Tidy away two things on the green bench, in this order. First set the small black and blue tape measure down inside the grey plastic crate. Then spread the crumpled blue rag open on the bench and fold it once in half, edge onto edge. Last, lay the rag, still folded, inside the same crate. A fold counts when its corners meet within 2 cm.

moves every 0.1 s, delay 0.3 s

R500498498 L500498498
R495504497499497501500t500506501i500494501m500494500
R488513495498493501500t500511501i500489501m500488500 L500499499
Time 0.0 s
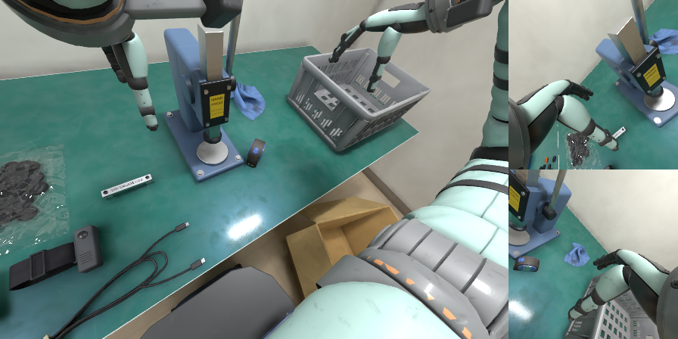C557 R556536333500600500446500584080t513490603i518589604m503590605e621539291 L471542299500600500554500416081t513510603i518411604m503410605e419496240

R482522494497489502500t500508501i500492501m500488500
R476528493496485503500t500505500i500496500m500495500
R473531492496483504500t500501500i500499500
R473532491496483504500t500508501i500495500m500498500
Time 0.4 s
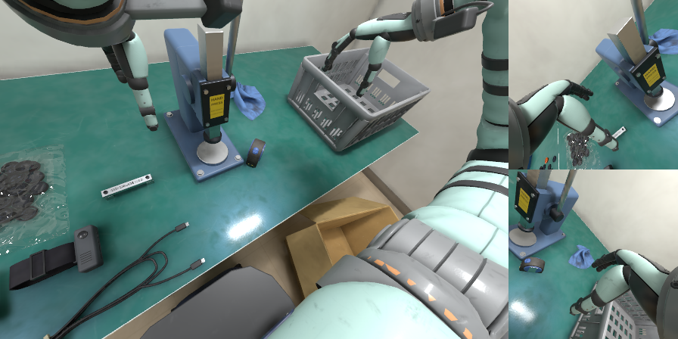C557 R551543332499600497438501578068t513499605i518579606m503579605e621541291 L471542299500600500554500416081t513510603i518411604m503410605e420496240

R473532491496483504500t500502500i500499500m500498500
R473532492496483505500t500506500i500497500m500498500
R473532492496483505500t501514499i500492500m500495499
R474532492496483504500t500501500i500498500m500499500e492508511
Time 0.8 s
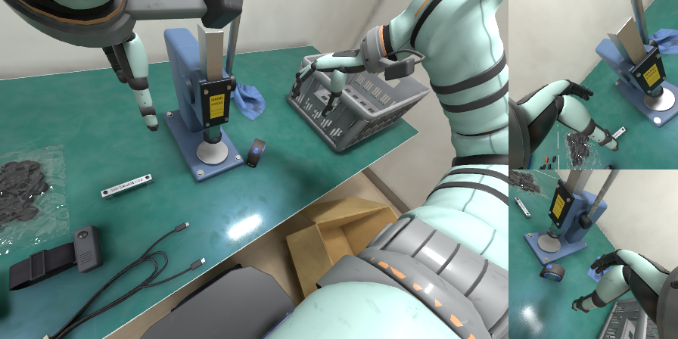C557 R541555329496600491422502562061t513503605i518576606m503577605e621545292 L471542299500600500554500416081t513510603i518411604m503410605e420496240

R478527492496486503500t500495500i500503500m500501500
R483520494497490503500
R490511496499494502500
R496503497
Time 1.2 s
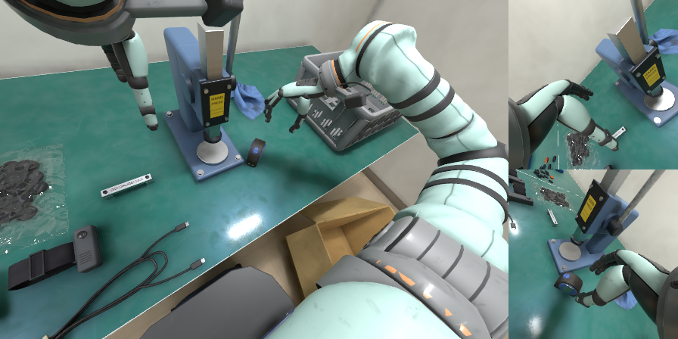C557 R530570326494598483409501541051t513509605i518572606m503574605e618547296 L472541299500600500554500416081t513510603i518411604m503410605e420496240

R499499498500499501500
R500498499
hold
hold
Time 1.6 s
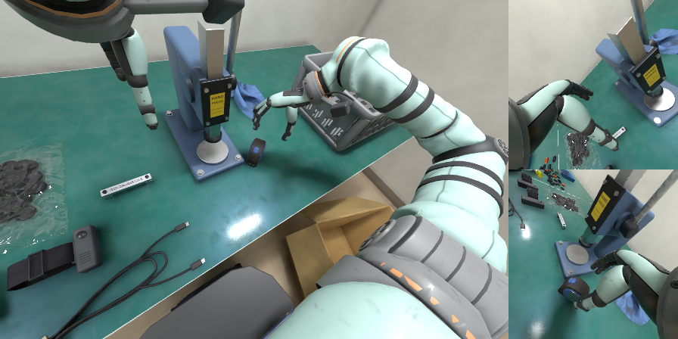C557 R526574325494598481406500533061t513503605i518577606m503576605e616548298 L472541299500600500554500416081t513510603i518411604m503410605e420496240

hold
hold
R500497497
R500496497
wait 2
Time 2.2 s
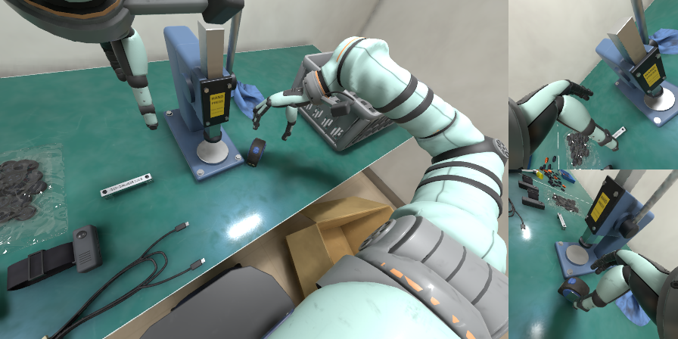C557 R526574325493598481406500533061t513503605i518577606m503576605e616548298 L472541299500600500554500416081t513510603i518411604m503410605e420496240

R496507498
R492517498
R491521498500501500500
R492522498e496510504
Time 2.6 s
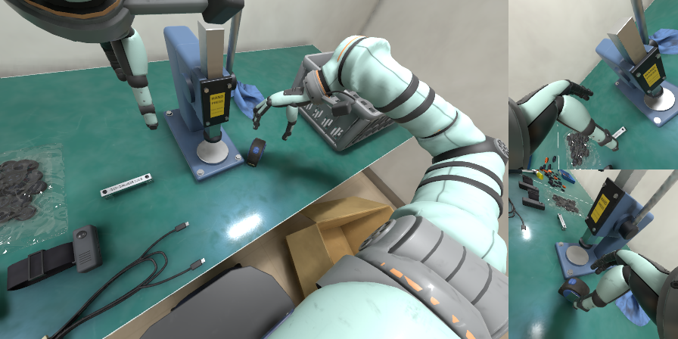C557 R526573324493598481406500533061t513503605i518577606m503576605e616548298 L472541299500600500554500416081t513510603i518411604m503410605e420496240

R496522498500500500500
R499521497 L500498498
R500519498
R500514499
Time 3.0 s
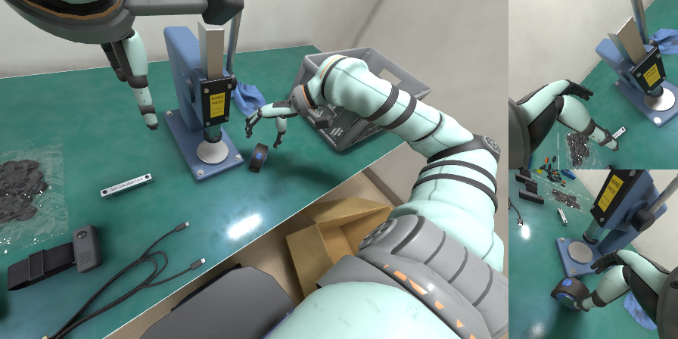C557 R522583324493598480406500534061t513503605i518577606m503576605e615550300 L472542299500600500554500416081t513510603i518411604m503410605e420496240

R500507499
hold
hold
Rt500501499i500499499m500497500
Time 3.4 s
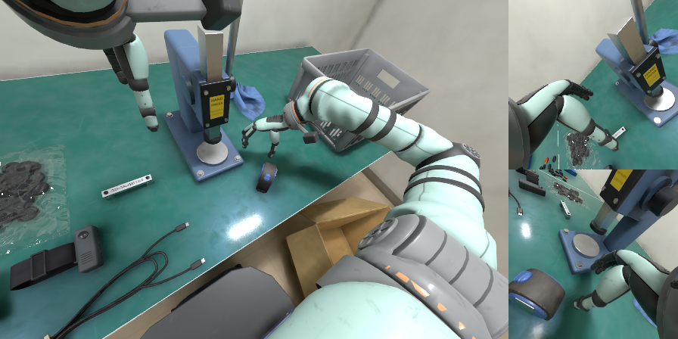C557 R521593324493598480406500533061t513503605i518577606m503576605e615556299 L471542299500600500554500416081t513510603i518411604m503410605e420496240

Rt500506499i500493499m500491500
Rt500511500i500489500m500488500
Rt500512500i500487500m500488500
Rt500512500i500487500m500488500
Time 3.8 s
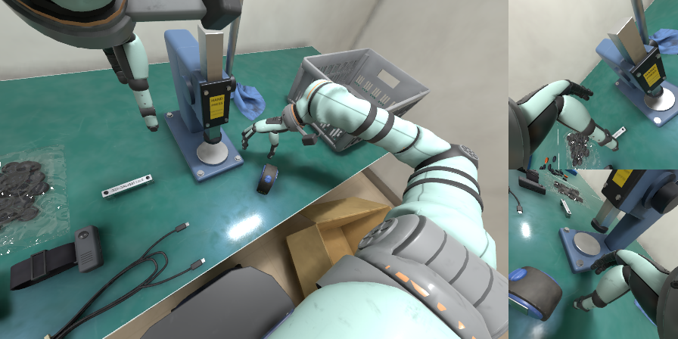C557 R521593324493598480406500533059t513504604i518576605m503575605e615557299 L471542299500600500554500416081t513510603i518411604m503410605e420496240

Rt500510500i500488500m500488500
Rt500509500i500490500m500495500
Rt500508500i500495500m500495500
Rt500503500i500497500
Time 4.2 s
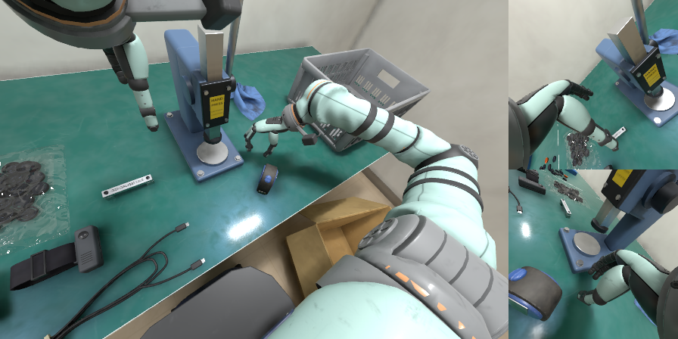C557 R521593324493598480406500533030t513517604i518560605m503559605e615557299 L471542299500600500554500416081t513510603i518411604m503410605e420496240

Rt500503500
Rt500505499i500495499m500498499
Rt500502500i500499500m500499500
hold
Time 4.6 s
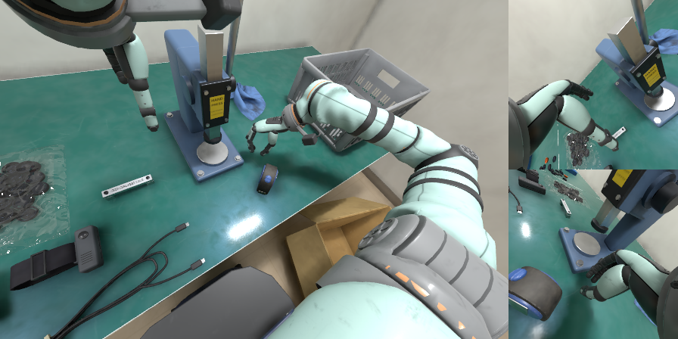C557 R521593324493598480406500533016t513524605i518553605m503553605e615557299 L471542299500600500554500416081t513510603i518411604m503410605e420496240

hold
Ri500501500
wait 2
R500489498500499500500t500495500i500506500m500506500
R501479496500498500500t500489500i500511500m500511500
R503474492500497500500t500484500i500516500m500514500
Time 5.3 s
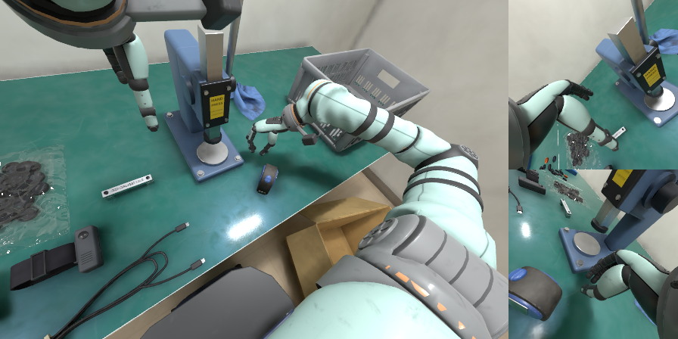C557 R521593324493598480406500533013t513526605i518552605m503552605e615557299 L471542299500600500554500416081t513510603i518411604m503410605e420496240

R505475487500496500500t500482500i500517500m500516500
R508482479t500485500i500514500m500515500
R510491473e510509487
R510496471
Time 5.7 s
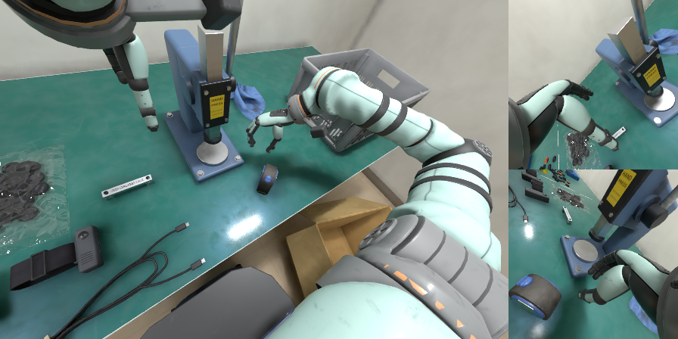C557 R522585322494598480405500530037t513515605i518565605m503564605e615552299 L471542299500600500554500416081t513510603i518411604m503410605e420496240

R510498471
R508498476
R506499482
R503499490
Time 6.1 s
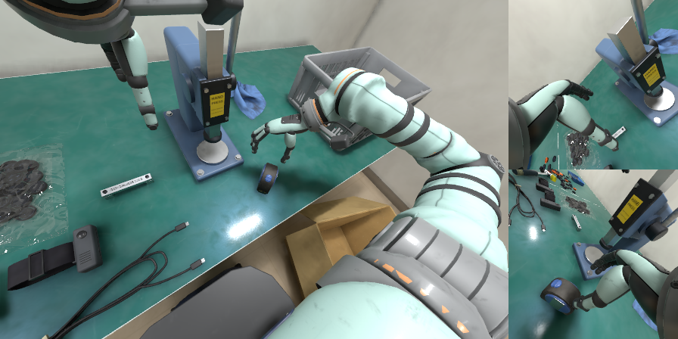C557 R527581311494598480404500529061t513503605i518576605m503576605e620554293 L472541299500600500554500416081t513510603i518411604m503410605e420496240

R501498496
hold
hold
R500506498
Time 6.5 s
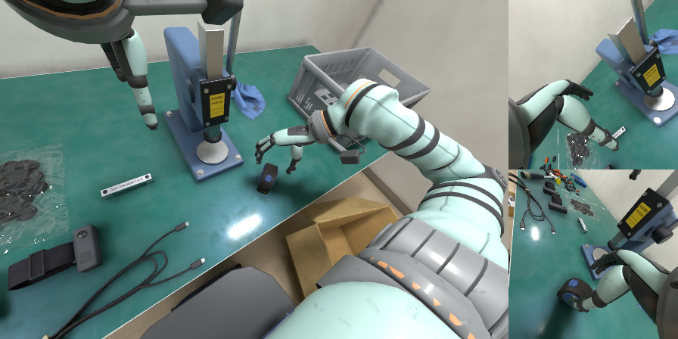C557 R529581305494598480404500529061t513502605i518576605m503577605e622557289 L472541299500600500554500416081t513510603i518411604m503410605e420496240

R500514498
R500517498500499500500
R500518498
R500515498
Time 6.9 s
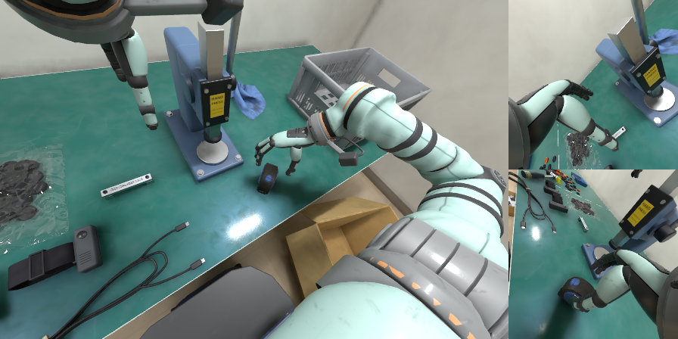C557 R529584305494598480404500529061t513502605i518576605m503577605e623557288 L472541299500600500554500416081t513510603i518411604m503410605e420496240

R500511498
R500505498
hold
hold
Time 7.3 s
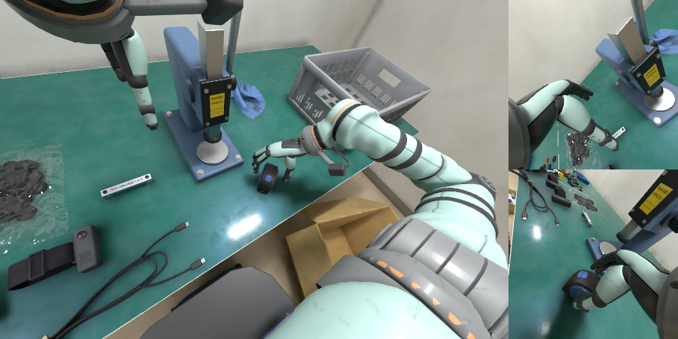C557 R529591305494598480404500528061t513502605i518576605m503577605e623562286 L472541299500600500554500416081t513510603i518411604m503410605e420496240

R500499499t500502500i500497500m500497500
Rt500507500i500491500m500492500
R500498499t500511500i500488500m500488500
Rt500511500i500488500m500488500
Rt500510500i500488500m500488500
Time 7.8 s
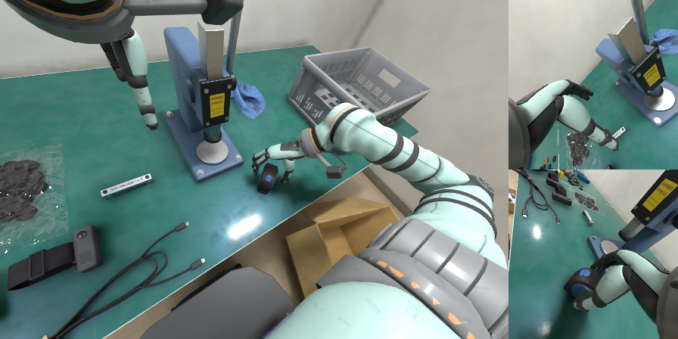C557 R529593305494598480404500528056t513504605i518573605m503574605e623563286 L472541299500600500554500416081t513510603i518411604m503410605e420496240

Rt500510500i500488500m500488500
Rt500510500i500501500m500494500
Rt500500499i500498499m500499499
Rt501510498i500492498m500497498
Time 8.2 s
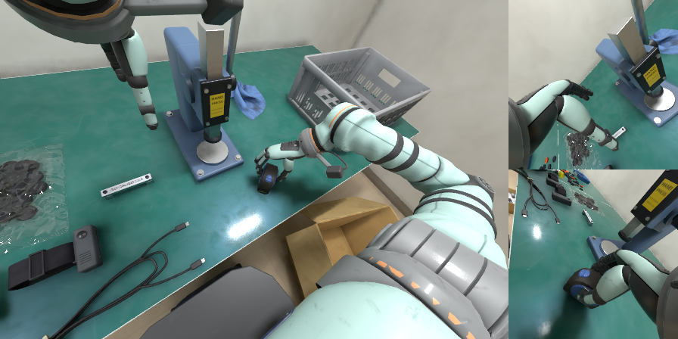C557 R529593305494598480404500528032t513515605i518560606m503560606e623563286 L472541299500600500554500416081t513510603i518411604m503410605e420496240

Rt501519494i499484496m500492497
Rt502527491i499482494m500490496
hold
Rt502527491i499482494m501489497
hold
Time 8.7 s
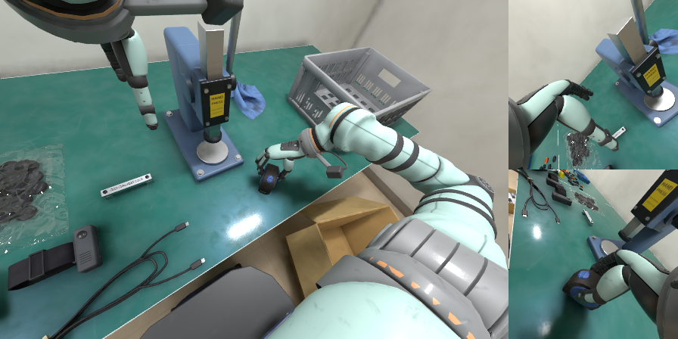C557 R529593305494598480404500528026t513518604i518557605m503557605e623563286 L472541299500600500554500416081t513510603i518411604m503410605e420496240

hold
R501487501
R502474504
R503462508501501500500e498483509
R506454512501503500500
R513455521500507500500
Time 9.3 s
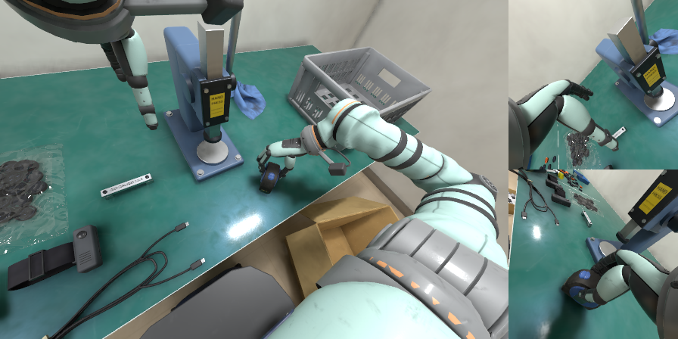C557 R530589305494598480404500528026t513518604i517557605m504557606e623562286 L472541299500600500554500416081t513510603i518411604m503410605e420496240

R519460529500510500500
R522463534500512500500
R523465535500514500500
R523465536500515500500
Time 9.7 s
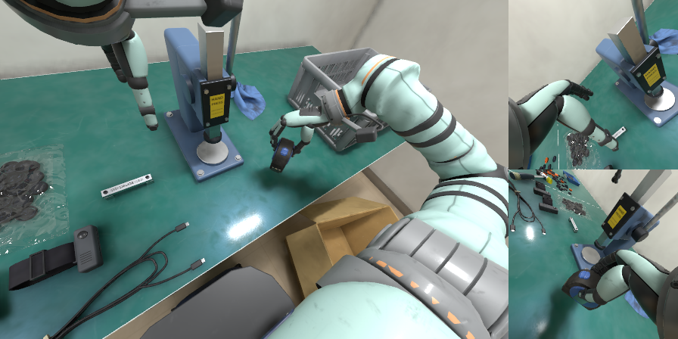C557 R534572313493598481406500535026t513518604i517557605m504557606e623554289 L471542299500600500554500416081t513510603i518411604m503410605e420496240

R524465536500514500500
R525468537501514499500
R526471539501514499500
R528476541501513499500
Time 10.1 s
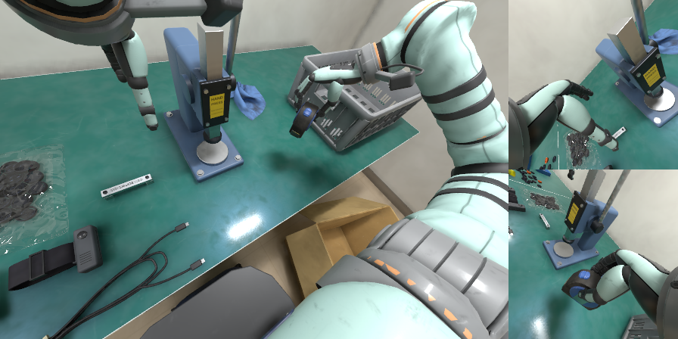C557 R544557329488598482415500553026t513518604i517557605m504557606e623548289 L471542299500600500554500416081t513510603i518411604m503410605e420496240

R530481542501512499500
R531486542501512500500
R532491543501511499500
R533495543501510499500
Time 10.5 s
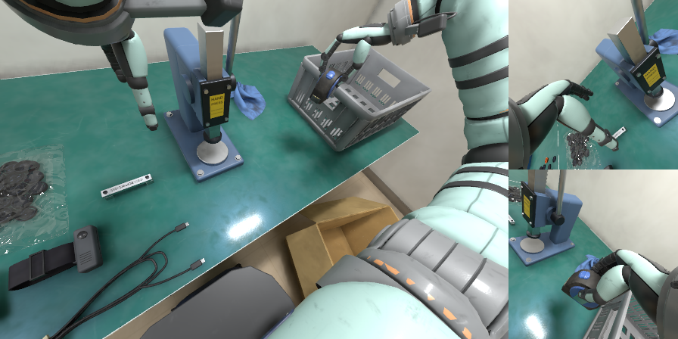C557 R555546347485598485427500569026t513518604i517557605m504557606e621541291 L471542299500600500554500416081t513510603i518411604m503410605e420496240

R533498543501510499500
R533499543501509499500
R532499541501509499500
R525497530502508499500
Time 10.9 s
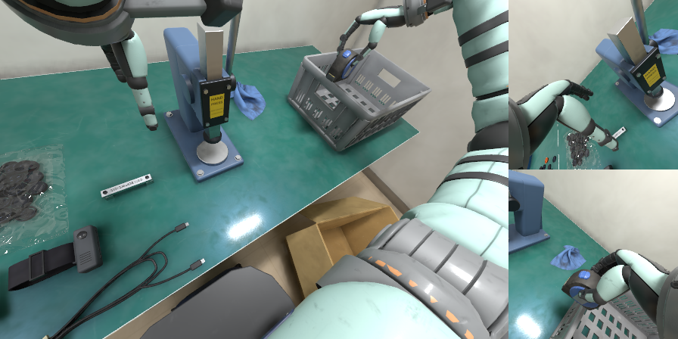C557 R569543367483598486438500579026t513518604i517557605m504557606e617535295 L471542299500600500554500416081t513510603i518411604m503410605e419496240

R516497518502505499500
R512497512501504499500
R512497511501504498500
R510495511502503498500
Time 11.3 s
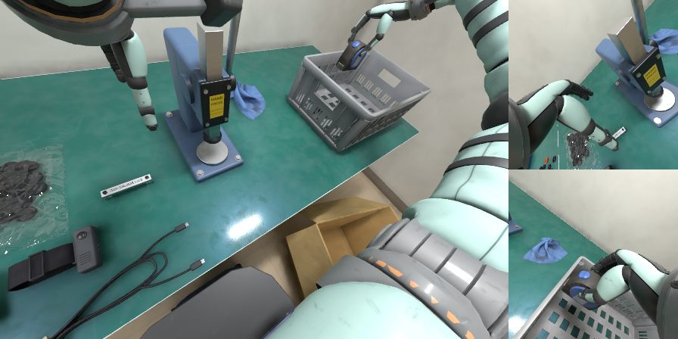C557 R580543383481597488447500585026t513518604i517557605m504557606e610523299 L471542299500600500554500416081t513510603i518411604m503410605e419496240

R509495511502503499500
R511497513501503499500
R510500511500503500500
R505503504
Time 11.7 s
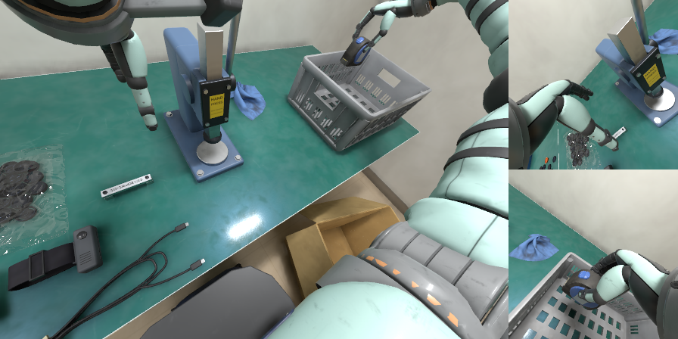C557 R585542390482598490451499587026t513518604i517557605m504557606e601517304 L471542299500600500554500416081t513510603i518411604m503410605e419496240

hold
hold
hold
Ri500482494m500489495
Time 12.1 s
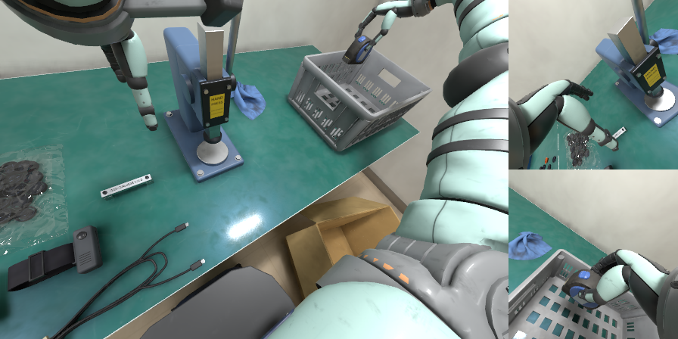C557 R589543393481598490454500589026t513518604i517557605m504557606e593520309 L471542299500600500554500416081t513510603i518411604m503410605e420496239

hold
R501506499500506499500
R504516501500512499500
R506522502501515500500
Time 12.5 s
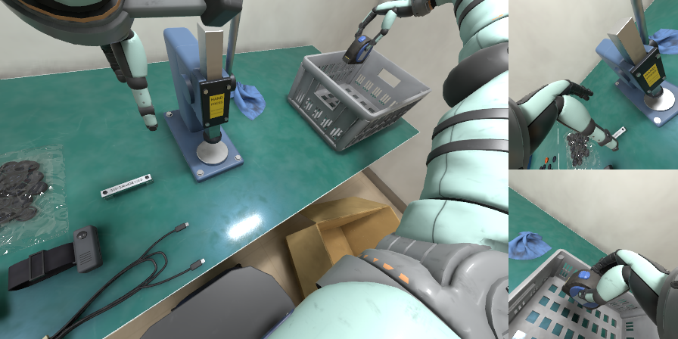C557 R588543394481598491454499589026t513518604i517557605m503557606e593520310 L471541299500600500554500416081t513510603i518411604m503410605e419496240

R506524504501517500500
R506526504500519500500
R506528504500519500500
R506533504500517500500
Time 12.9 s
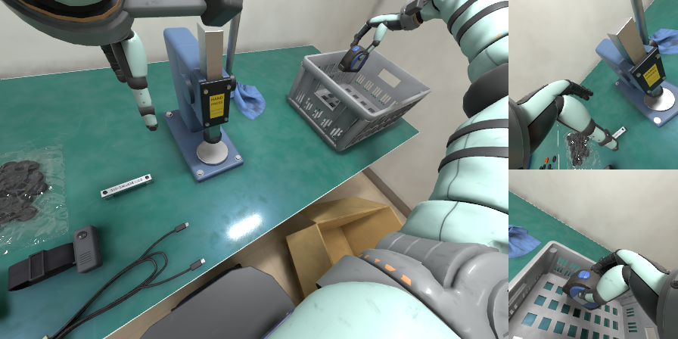C557 R591553396480598495473500596026t513518604i517556605m503557605e602521304 L471541299500600500554500416081t513510603i518411604m503410605e419496240

R506539504501516500500e498502502
R505543502501511500500e494502505
R502543499501505500500e491503508
R501535498e490504509
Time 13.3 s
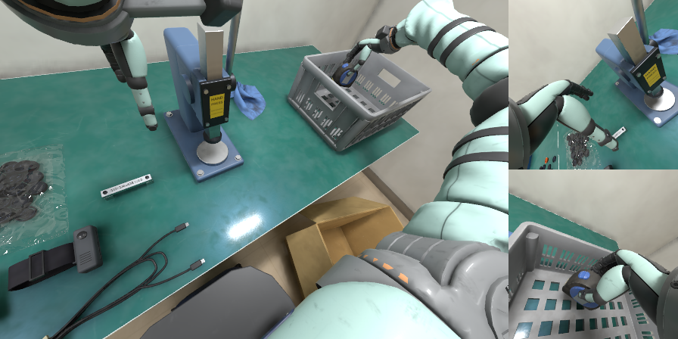C557 R593567399480598499497501600026t513518604i517556605m503557605e606523302 L471542299500600500554500416081t513510603i518411604m503410605e419496240

R500524497500501499500
R500516496
R500511497
R499505497
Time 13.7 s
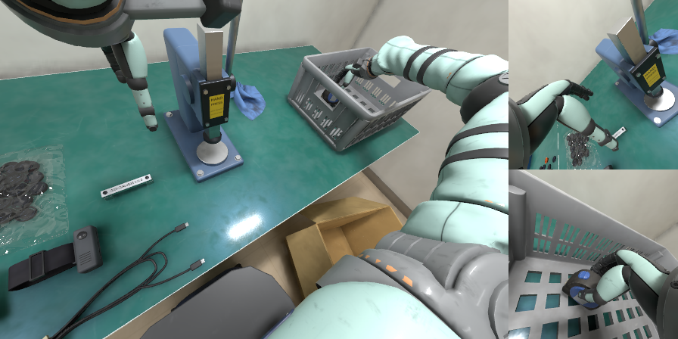C557 R594585400479598501504500600026t513518604i517556605m503557605e604524304 L471542299500600500554500416081t513510603i518411604m503410605e419496240

R499500497
hold
hold
hold
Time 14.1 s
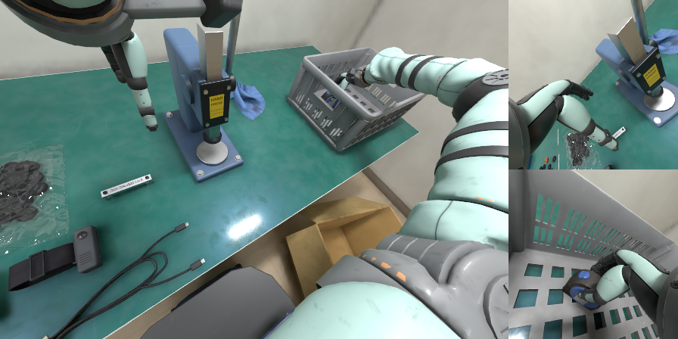C557 R594590400480598501504500600026t513518604i517556605m503557605e602525306 L471542299500600500554500416081t513510603i518411604m503410605e419496240

R499500498
R499503498
R499497498
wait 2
R499497497
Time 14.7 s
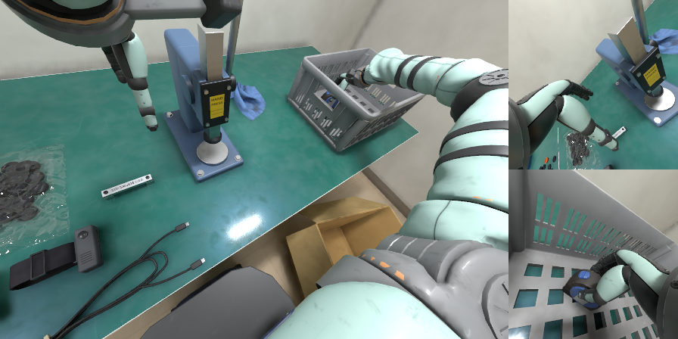C557 R594591401480598501505500600026t513518604i517556605m503557605e601525307 L471542299500600500554500416081t513510603i518411604m503410605e420496240

hold
hold
Rt501523493i500485495m500491497
R499498497t500510498i500494499m500496499
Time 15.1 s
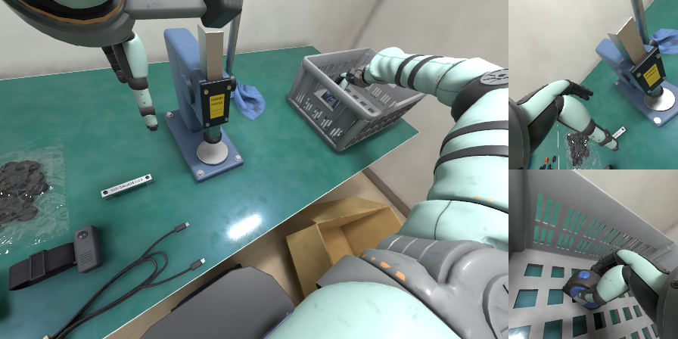C557 R594590400480598501504500600026t513518604i517556605m503557605e602525306 L471542299500600500554500416081t513510603i518411604m503410605e420496240

Rt500499500i500501500m500501500
Rt500499500
Rt500499500i500502500m500502500
Rt500498500i500502500m500502500
Rt500496500i500505500m500504500
Rt500492500i500510500m500509500
Ri500510500m500509500
Rt500496500
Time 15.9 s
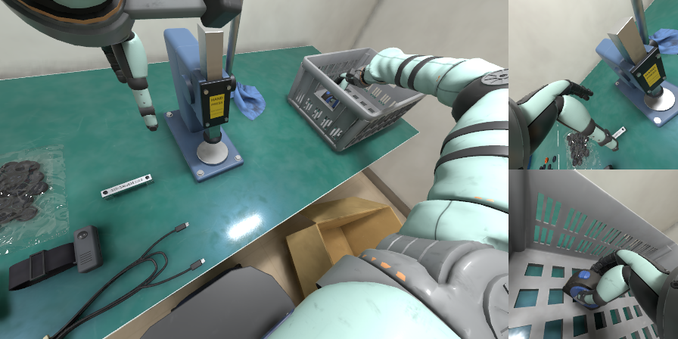C557 R594590400480598501504500600032t513515605i518559606m503560605e602525306 L471542299500600500554500416081t513510603i518411604m503410605e419496240

Rt500499500
hold
Rt500501500
hold
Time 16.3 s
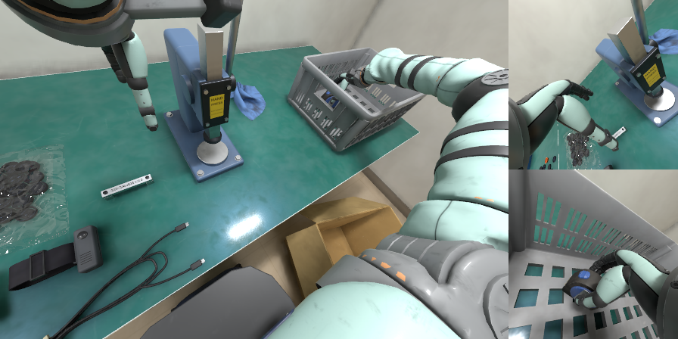C557 R594590400480598501504500600049t513508605i518570606m503569606e602525306 L471542299500600500554500416081t513510603i518411604m503410605e419496240

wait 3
R499497497
hold
R499496497
hold
hold
R500485497
R500470497500500501500
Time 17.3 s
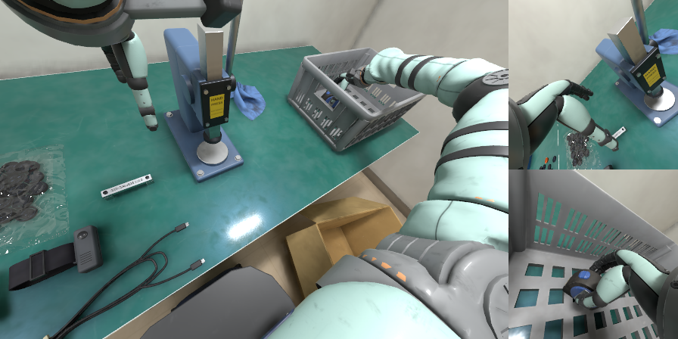C557 R594590400480598501504500600048t513509605i518570606m503569606e602525306 L471542299500600500554500416081t513510603i518411604m503410605e419496240

R500457496
R499449495501498500500t500503500i500498500m500497500
R496446492501495498500t500505500i500495500m500495500
R491447489500492497500t500505500m500495500
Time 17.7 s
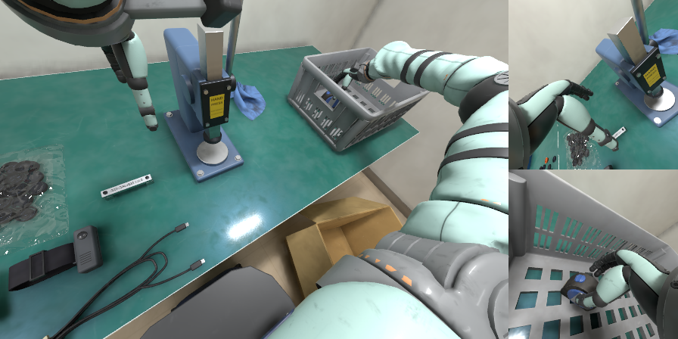C557 R594584400479598501504500600048t513509605i518570606m503569605e604524304 L471542299500600500554500416081t513510603i518411604m503410605e419496240

R483450487500488496500t500504500i500495500m500495500
R475455485500485495500i500498500m500499500
R464469485501483495500t501512498i500492499m501496499
R454483485501482496500t500501500i500498500m500499500
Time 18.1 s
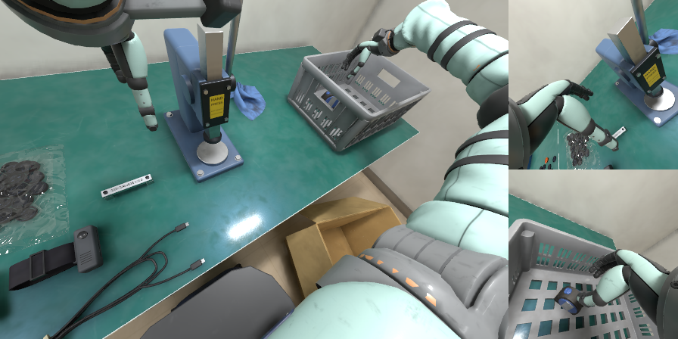C557 R593562398481598500497499600040t513513605i518566606m503565606e608522300 L471542299500600500554500416081t513510603i518411604m503410605e419496240

R448493486501481497500t501509499i500493499m500496499
R446499486501481497500t500496500i500502500m500501500
R446505487501482497500t500497500
R448511489501483497500
